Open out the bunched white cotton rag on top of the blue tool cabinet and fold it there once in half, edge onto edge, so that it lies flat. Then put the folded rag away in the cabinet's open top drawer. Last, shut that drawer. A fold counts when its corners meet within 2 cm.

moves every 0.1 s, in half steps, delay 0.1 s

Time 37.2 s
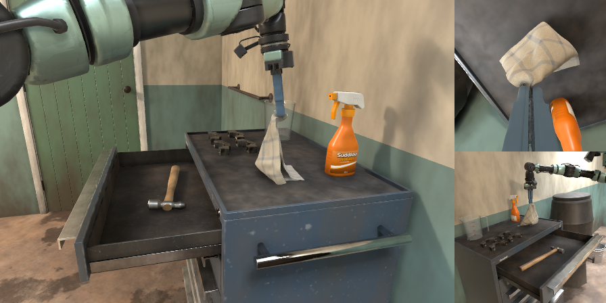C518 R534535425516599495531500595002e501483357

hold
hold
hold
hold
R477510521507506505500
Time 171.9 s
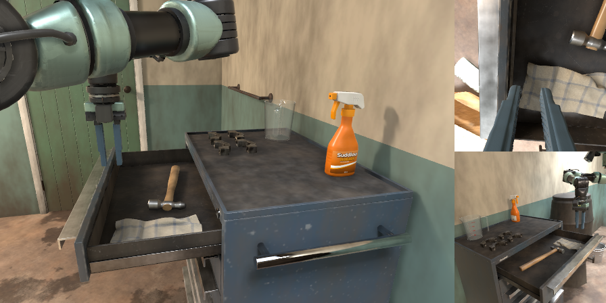C518 R430564411500600499597500525022e493492366

R412512527
R414514526500500500495
R414514526
R420518524502500501495
R435532517
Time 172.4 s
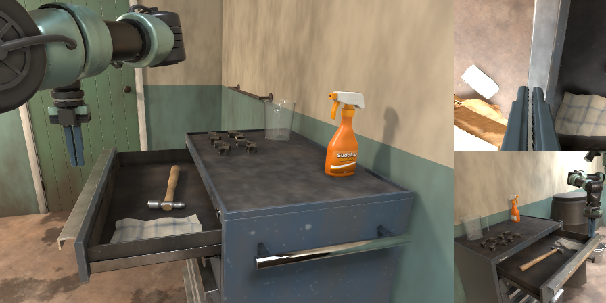C518 R404568420501600499597500525000e467496380

R454546512
R474560505
R487570501
R496572500
R504562501
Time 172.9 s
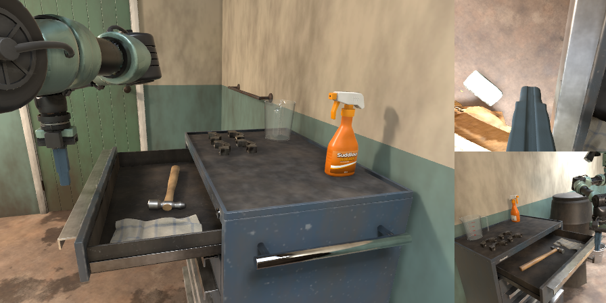C518 R397583421500600500597500525000e460503382

R517544505
R528526507
R520512504
hold
R500500500
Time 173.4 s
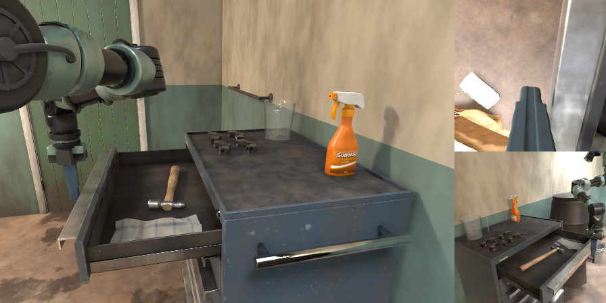C518 R401592422500600500597500525000e462509381

hold
R502500501
R514500503
R528500507
R539498511
R551500514
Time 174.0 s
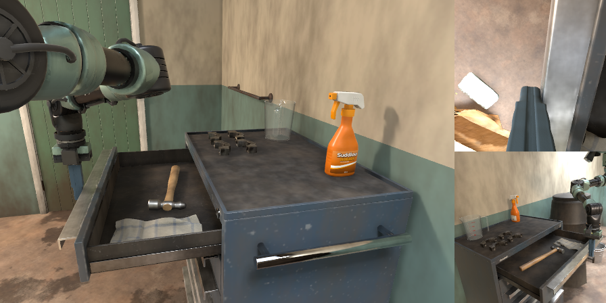C518 R404592423499600500597501525000e464509381

R566500518
R574500521
R580500521
R584500522
R586500523
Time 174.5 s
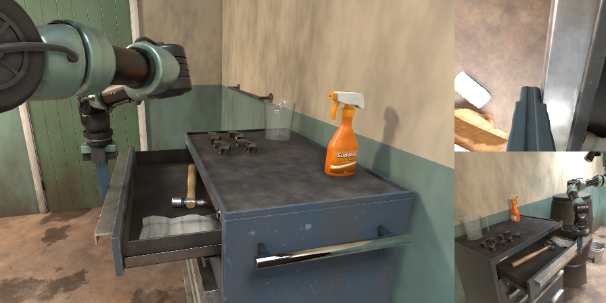C518 R422592427499600500597501525000e474508378

R587500524
R589500525
R587500524
R586500523
R586500523
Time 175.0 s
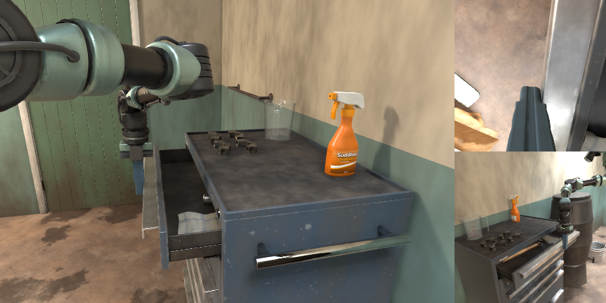C518 R443592433500600500597500525000e484508373

R580500521
R572500520
R562500516
R554500515
R547500512
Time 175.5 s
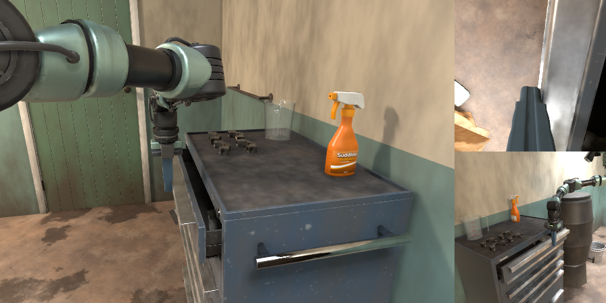C518 R461592437500600500597500525000e489509370

R539500511
R526500506
hold
hold
R506500502
R510500502
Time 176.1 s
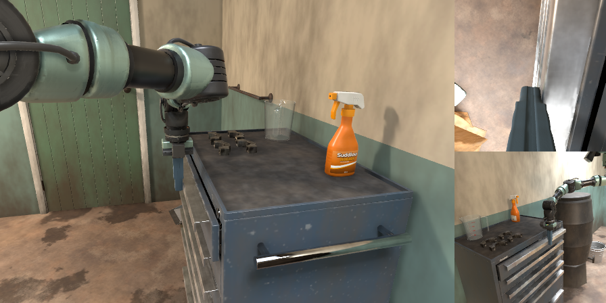C518 R467592439500600500597500525000e490509369

R516500504
R519500505
R517500505
R512500503
R509500504
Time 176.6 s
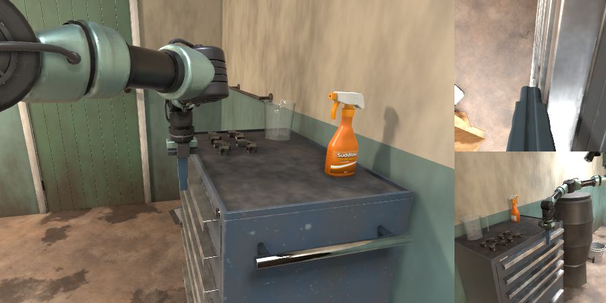C518 R470592439500600500597500525000e490509369

R509500504
R510500502
R510500502
R516500504
R520500504
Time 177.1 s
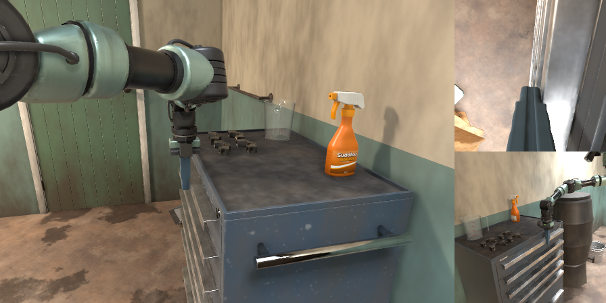C518 R472592440499600500597501525000e490509369

R502502501500500500500
R502500501
hold
hold
hold
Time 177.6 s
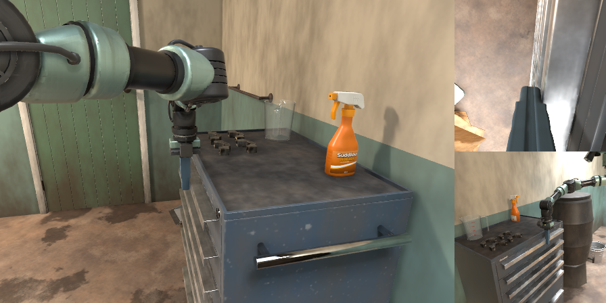C518 R472592440499600500597501525000e490510369

hold
R498498499
R481494495501500498500
R461486489501500498516
R455470489
R458454488500500500533
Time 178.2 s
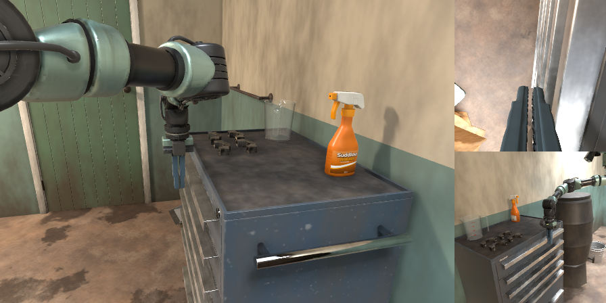C518 R466590438500600500597500525012e490508369

R461440489
R463432490497500501529
R463428490
R464424492500500500529
R467424491
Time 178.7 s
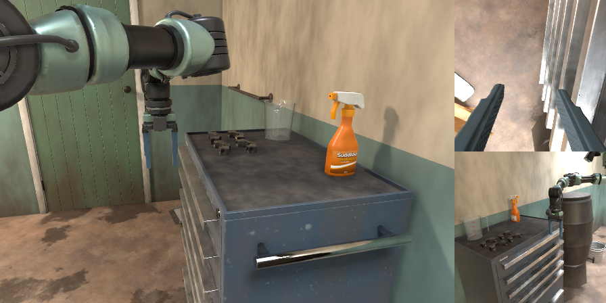C518 R456571436500600500597500525066e490499369

R467430491
R481458495
R494486498
hold
hold
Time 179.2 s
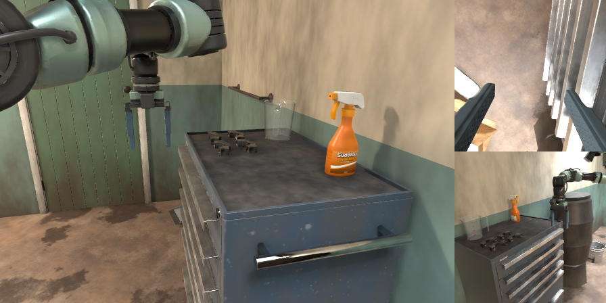C518 R450559434500600500597500525080e489491370

hold
hold
hold
hold
hold
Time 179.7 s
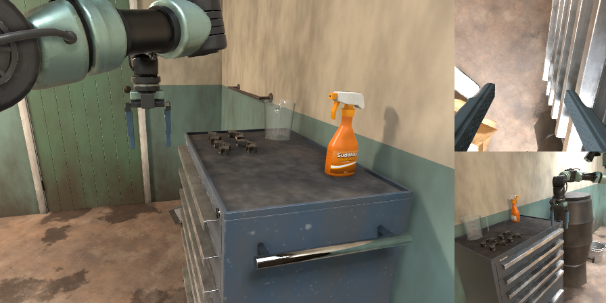C518 R450559434500600500597500525080e489491370

hold
hold
hold
hold
hold
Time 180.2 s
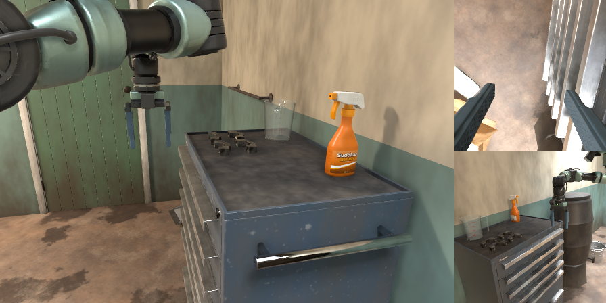C518 R450559434500600500597500525080e489491370

done
